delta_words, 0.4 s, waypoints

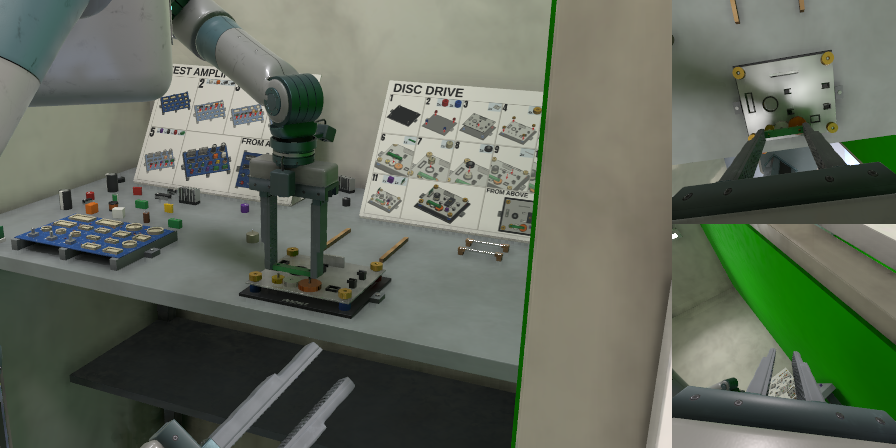R -9 343 620, 64 -46 61, 69 69 -21, 30. L -61 455 1168, -1 100 0, 90 1 -43, 69. Base. Camera 512, 0 31 95, 100 -1 0

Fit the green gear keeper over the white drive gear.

R right 0 L down 11 close 10 B500500500
